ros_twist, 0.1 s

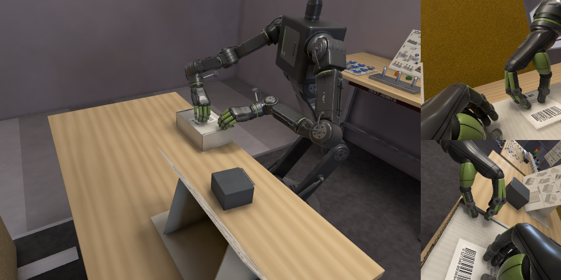R 487 67 97, 1 0 -100, -21 98 0, 16, tips 12 30 125, 21 61 125, 4 62 125, -12 62 122, -28 64 109. L 413 138 99, 62 -21 -75, -76 -38 -52, 12, tips 16 -35 124, 21 -62 125, 4 -62 126, -13 -63 122, -27 -65 109. Base. Camera 678 1245 729, -16 -83 -53, -99 17 3

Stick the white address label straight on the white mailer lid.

right_twist: {linear: {x: -0.079, y: -0.016, z: -0.001}, angular: {x: 0.00, y: 0.00, z: 0.00}}
right_gripper: {position: 0.019}
right_thumb: {thumb_x: 0.011, thumb_y: 0.002, thumb_z: 0.004}
right_index: {index_x: 0.000, index_y: 0.000, index_z: 0.000}
right_middle: {middle_x: 0.000, middle_y: 0.000, middle_z: 0.000}
right_ring: {ring_x: 0.000, ring_y: 0.000, ring_z: 0.000}
right_little: {little_x: 0.000, little_y: 0.000, little_z: 0.000}
left_twist: {linear: {x: 0.003, y: -0.003, z: 0.007}, angular: {x: 0.00, y: 0.00, z: 0.00}}
left_gripper: {position: 0.032}
left_thumb: {thumb_x: -0.001, thumb_y: 0.011, thumb_z: 0.001}
left_index: {index_x: 0.000, index_y: 0.000, index_z: 0.000}
left_middle: {middle_x: 0.000, middle_y: 0.000, middle_z: 0.000}
left_ring: {ring_x: 0.000, ring_y: 0.000, ring_z: 0.000}
left_little: {little_x: 0.000, little_y: 0.000, little_z: 0.000}
cmd_vel: {linear: {x: 0.000, y: 0.000}, angular: {z: 0.00}}
